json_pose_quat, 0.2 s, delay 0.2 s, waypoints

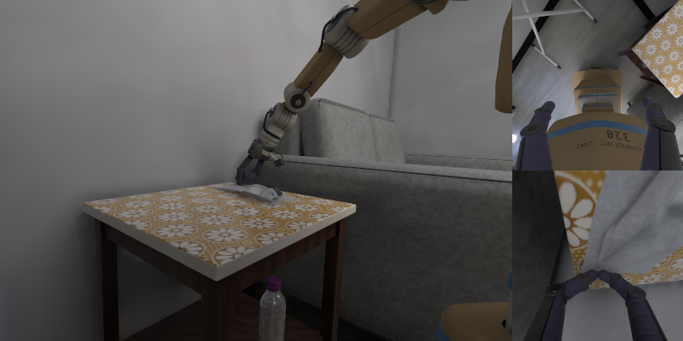R 348 -765 517, 46 -24 -85, 66 73 16, 0, tips 0 -8 145, 0 8 147. L 284 -10 919, 0 0 -100, 0 -100 0, 126, tips 0 75 146, 0 -74 147. Camera 386 98 650, -9 -99 -11, -100 9 3
{"right": {"position": [0.348, -0.765, 0.517], "rotation": [0.270, 0.365, 0.891, -0.023], "gripper": 0.000, "thumb": [0.000, -0.008, 0.145], "index": [0.000, 0.008, 0.147]}, "left": {"position": [0.284, -0.010, 0.919], "rotation": [0.000, 1.000, 0.000, -0.002], "gripper": 0.126, "thumb": [0.000, 0.075, 0.146], "index": [0.000, -0.074, 0.147]}}

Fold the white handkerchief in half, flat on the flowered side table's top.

{"right": {"position": [0.343, -0.768, 0.515], "rotation": [0.269, 0.365, 0.891, -0.023], "thumb": [0.000, -0.009, 0.145], "index": [0.000, 0.006, 0.146]}, "left": {"rotation": [0.000, 1.000, 0.000, 0.000]}}
